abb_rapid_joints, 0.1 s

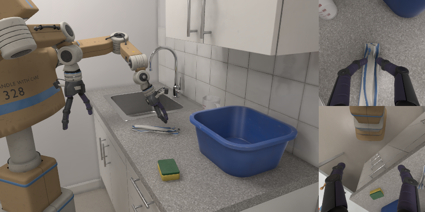R joints 115 -16 -90 88 -84 24 105, 282 38 198, 0 0 -100, 0 100 0, 126, tips 0 -74 146, 0 74 147. L joints 104 55 -122 101 -53 -21 -125, 490 418 73, 47 12 -88, 21 -98 -2, 20, tips 0 19 146, 0 -18 147. Torso joints 588. Camera 892 -703 567, -34 88 -34, 93 36 -1
T_ROB_R: MoveAbsJ [115.3,-16.3,-89.8,87.5,-83.9,24.0,105.1], vmax, fine, tool0;
T_ROB_R: g_MoveTo 126.1;
T_ROB_R: Set_thumb [0.0,-74.4,146.1];
T_ROB_R: Set_index [0.0,73.6,146.7];
T_ROB_L: MoveAbsJ [104.3,54.6,-122.3,101.4,-53.0,-21.1,-125.4], vmax, fine, tool0;
T_ROB_L: g_MoveTo 20.0;
T_ROB_L: Set_thumb [0.0,18.6,145.8];
T_ROB_L: Set_index [0.0,-18.0,146.6];
Set_torso [588.3];

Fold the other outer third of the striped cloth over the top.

T_ROB_L: MoveAbsJ [102.4,50.9,-122.8,94.8,-52.4,-19.9,-127.8], vmax, fine, tool0;
T_ROB_L: g_MoveTo 20.7;
T_ROB_L: Set_thumb [0.0,19.4,145.4];
T_ROB_L: Set_index [0.0,-18.2,146.7];
